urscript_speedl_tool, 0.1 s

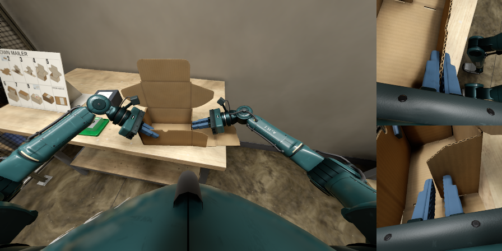R 31 415 390, -94 33 5, 5 2 100, 13. L -131 391 318, 73 68 -2, -3 0 -100, 3. Base. Head 0 47. Camera 469, 0 73 68, 100 0 0

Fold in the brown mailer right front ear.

speedl(in_tool([0.029, 0.038, 0.111, -0.46, 0.03, 0.26]), a=5) # right
rq_move(224) # right
speedl(in_tool([0.000, 0.000, 0.000, 0.00, 0.00, 0.00]), a=5) # left
rq_move(255) # left
set_base([0.000, 0.000, 0.00])
set_head([0.00, 0.00])
